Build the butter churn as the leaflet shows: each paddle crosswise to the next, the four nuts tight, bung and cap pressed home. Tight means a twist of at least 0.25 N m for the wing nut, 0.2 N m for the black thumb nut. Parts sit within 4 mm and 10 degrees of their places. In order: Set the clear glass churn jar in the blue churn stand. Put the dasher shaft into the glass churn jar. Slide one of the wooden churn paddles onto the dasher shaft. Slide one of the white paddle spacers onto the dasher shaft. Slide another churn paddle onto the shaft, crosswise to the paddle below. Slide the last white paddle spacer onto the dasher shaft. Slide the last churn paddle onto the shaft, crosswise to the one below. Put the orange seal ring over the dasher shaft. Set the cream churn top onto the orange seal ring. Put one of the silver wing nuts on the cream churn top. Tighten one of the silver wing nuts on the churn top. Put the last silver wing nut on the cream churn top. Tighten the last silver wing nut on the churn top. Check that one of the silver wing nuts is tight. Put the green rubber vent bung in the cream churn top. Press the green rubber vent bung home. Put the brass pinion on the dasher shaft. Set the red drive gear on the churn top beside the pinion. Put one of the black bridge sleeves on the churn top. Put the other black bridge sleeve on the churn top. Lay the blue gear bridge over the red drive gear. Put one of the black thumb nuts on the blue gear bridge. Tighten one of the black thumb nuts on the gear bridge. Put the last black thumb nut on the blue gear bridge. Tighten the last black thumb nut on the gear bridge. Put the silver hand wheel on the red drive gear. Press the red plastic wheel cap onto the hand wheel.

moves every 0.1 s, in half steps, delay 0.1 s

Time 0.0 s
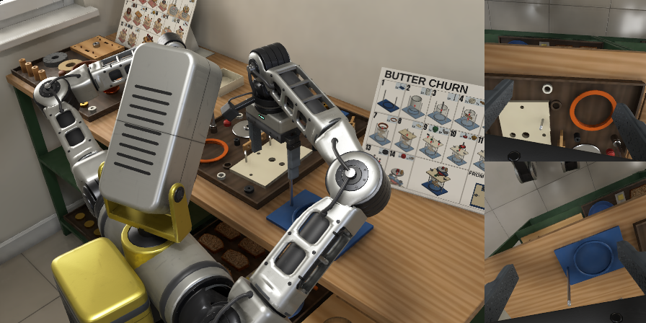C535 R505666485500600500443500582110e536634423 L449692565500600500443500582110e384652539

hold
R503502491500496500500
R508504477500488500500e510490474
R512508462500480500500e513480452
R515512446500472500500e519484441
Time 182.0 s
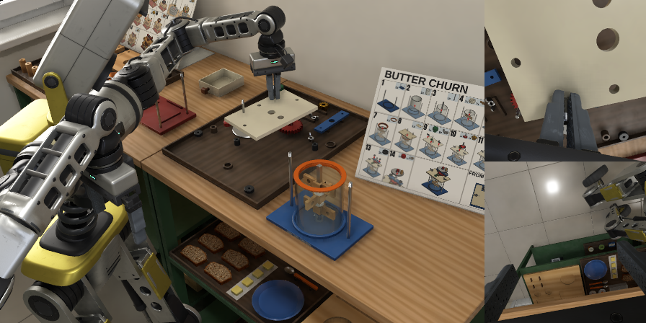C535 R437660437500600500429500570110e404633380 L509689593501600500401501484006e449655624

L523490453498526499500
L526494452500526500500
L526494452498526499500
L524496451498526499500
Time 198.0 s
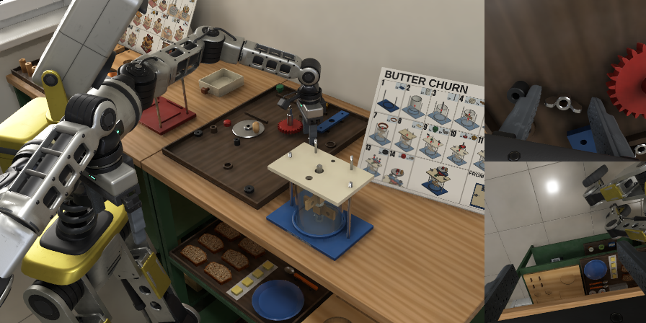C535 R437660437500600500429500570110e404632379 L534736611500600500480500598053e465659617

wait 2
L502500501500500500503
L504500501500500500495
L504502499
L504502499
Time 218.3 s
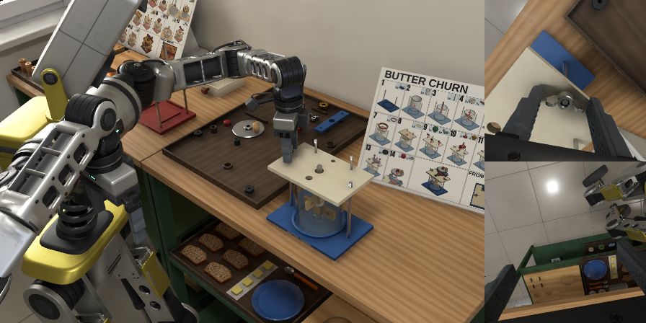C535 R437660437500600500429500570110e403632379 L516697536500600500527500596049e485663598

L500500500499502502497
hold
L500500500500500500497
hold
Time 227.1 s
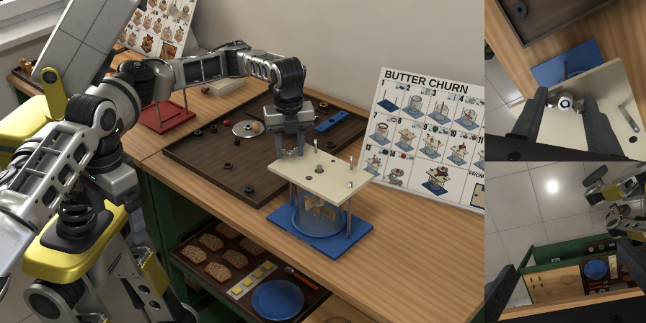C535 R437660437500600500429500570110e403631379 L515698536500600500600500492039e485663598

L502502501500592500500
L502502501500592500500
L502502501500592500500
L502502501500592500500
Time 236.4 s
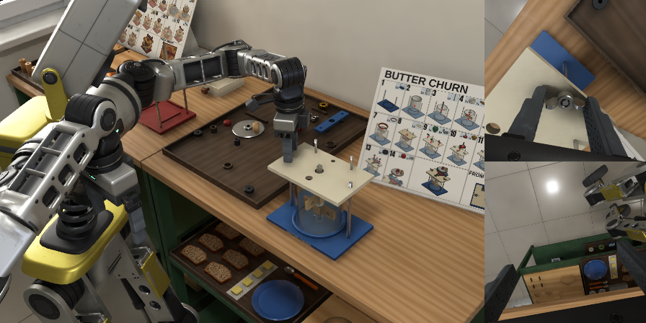C535 R437660437500600500429500570110e403632379 L516698536500600500528500596040e485663598

L500500500500500500497
hold
L500500500500500500497
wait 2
L500500500500506500497
L500500500500544500500
L500500500500582500500
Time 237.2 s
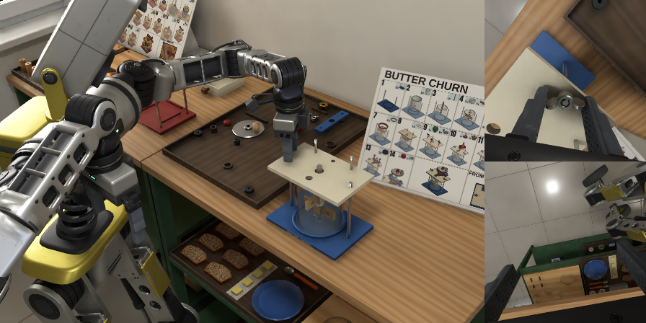C535 R437660437500600500429500570110e403632379 L516698536500600500535500594039e485663598

L500500500500598500500
L502500501500602500500e499492504
L502500501499604502500
L502500501500602500500
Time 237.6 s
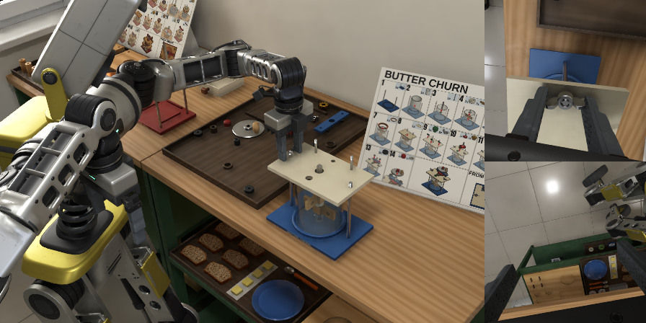C535 R437660437500600500429500570110e403632379 L516698536500600500589500545039e485662598

L501500503500602500500
L503500503500602500500
L503500503500602500500
L504500501501602498500
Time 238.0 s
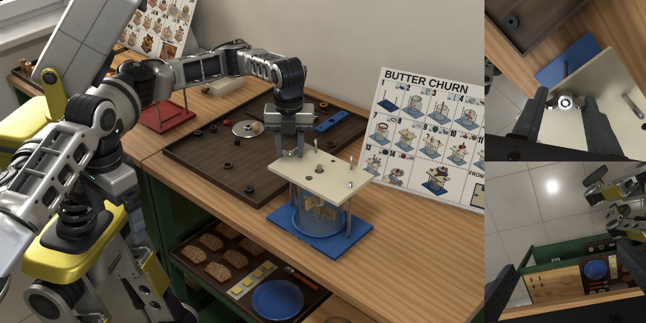C535 R437660437500600500429500570110e403632379 L515698536499600500595501469039e485662598

L502500501501602498500
L501500498500602500497
L501500498500602500497e499494502
L500502500500602500497
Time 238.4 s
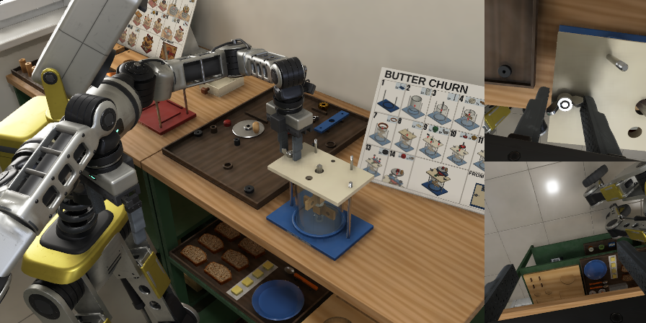C535 R437660437500600500429500570110e403632379 L516698536500600500545500411034e485662598

L497500501500602500497
L500500500500474500497
L503498499500428500497
L501500498500468500497
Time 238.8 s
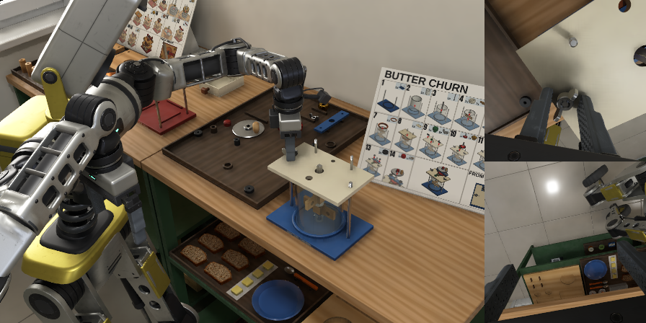C535 R437660437500600500429500570110e403632379 L516698536500600500524500403028e485662598

L500500500500498500497
L500500500500500500497
L500500500500500500497
L500500500500500500497
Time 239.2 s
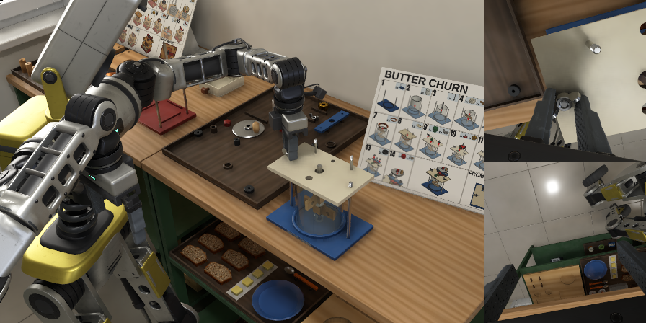C535 R437660437500600500429500570110e403632379 L516698536500600500529500404022e485662598

L500500500500500500497
L500500500500500500497
L500500500500500500497
L500500500500500500497
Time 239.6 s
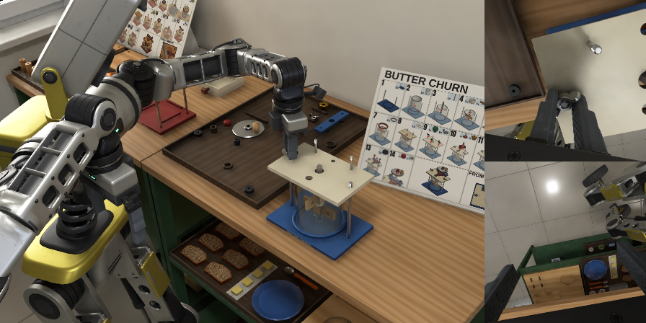C535 R437660437500600500429500570110e403632379 L516698536500600500529500404017e485662598

L501500498500500500497
hold
L501500498500500500497
hold
L501500498500500500492
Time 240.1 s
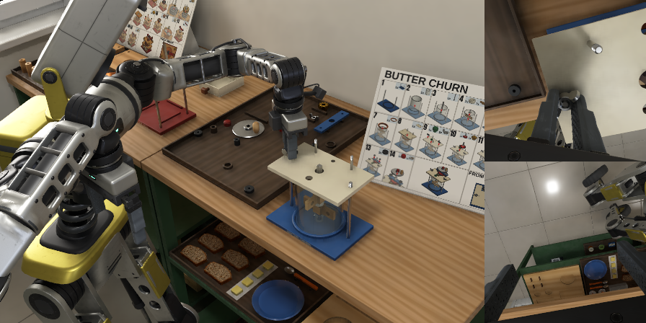C535 R437660437500600500429500570110e403632379 L516698536500600501529501404016e485662598

L502500501498500499492
L500502500498504499492
L500500500500520500500
L500500500500540500500
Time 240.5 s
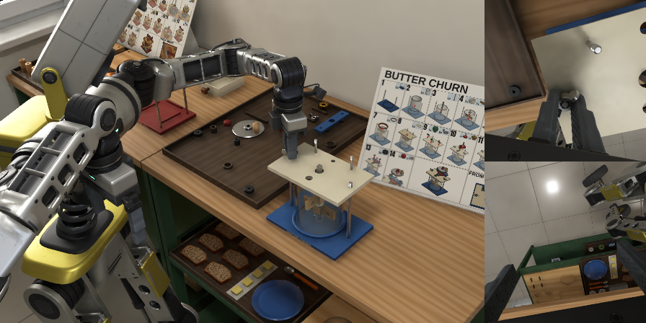C535 R437660437500600500429500570110e403631379 L516698536500600500522500403015e485662598

L500500500500548500500
L500500500500550500500
L500500500500550500500
L500500500500548500500
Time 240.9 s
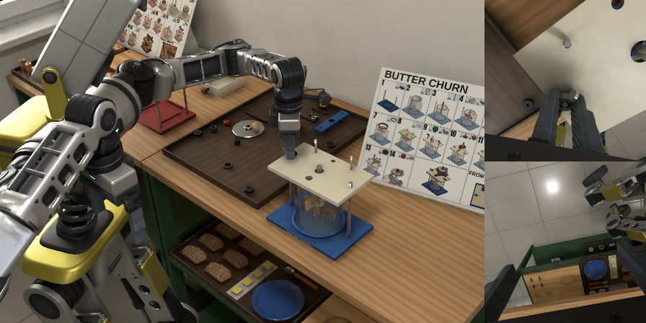C535 R437660437500600500429500570110e403632379 L516698536500600500485500401015e485662598

L500500500500548500500
L500500500500550500500
L500500500500550500500
L499500502500548500500e499492502
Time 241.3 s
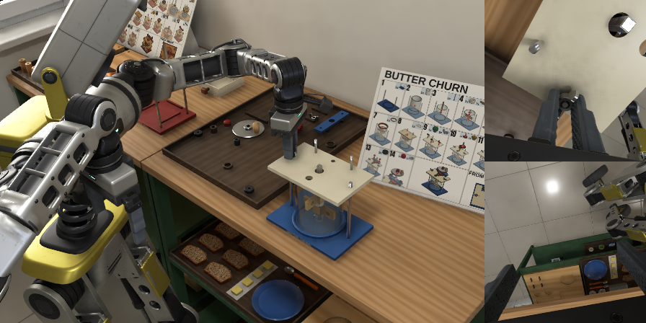C535 R437660437500600500429500570110e403632379 L516698536500600500449500414015e485662598

L499500502500548500500
L499500502500546500500
L499500502500528500500
hold
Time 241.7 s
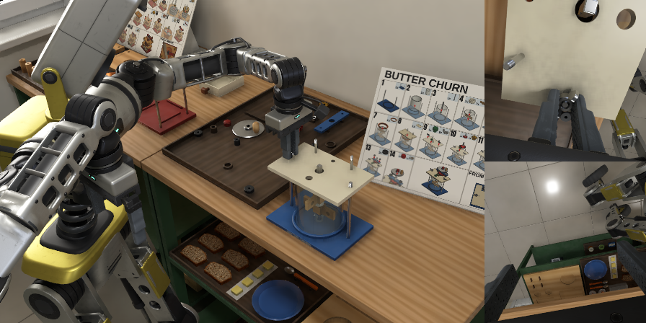C535 R437660437500600500429500570110e403631379 L516698536500600500425500433015e485661599

L501500503500502500500
hold
hold
L499500502500498500534
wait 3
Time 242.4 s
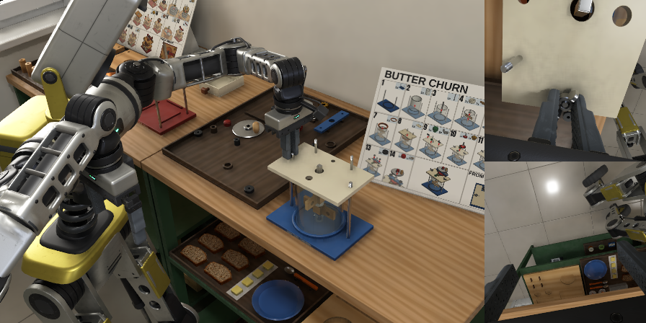C535 R437660437500600500429500570110e403631379 L516698536500600500425500434015e485661599

hold
hold
L500500500500492500500
L500500500500454500500
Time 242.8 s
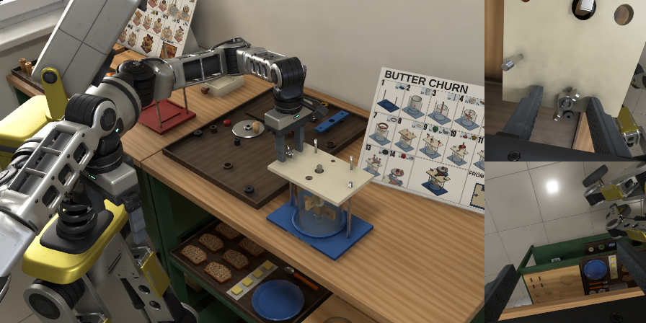C535 R437660437500600500429500570110e403631379 L515698536500600500425500433049e485661599

L500500500500416500500
L500500500500400500500
L501500498500396500500
L500500500500396500500
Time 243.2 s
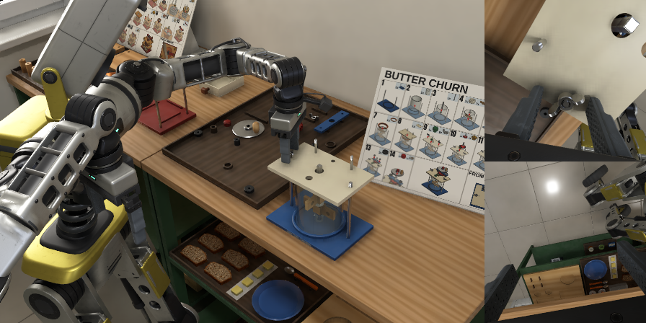C535 R437660437500600500429500570110e403631379 L516698536500600500479500402049e485662599

L500500500500396500500e500496500
L500500500500394500500
R500500500 L500500500500394500500
L500500500500396500500
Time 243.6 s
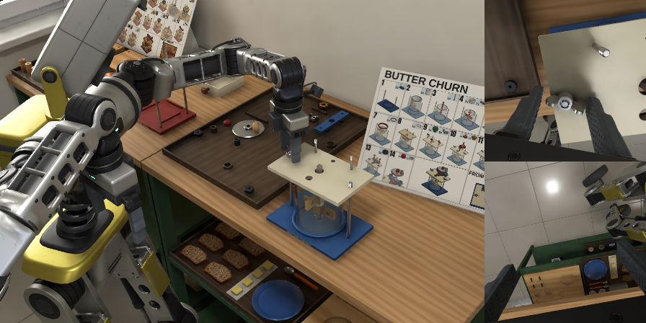C535 R437660437500600500429500570110e403631379 L516698536501600500556500417049e485662599

L500500500500396500500
L501500498499396502500
L501500498499396502500e503496499
L502500501500396500500
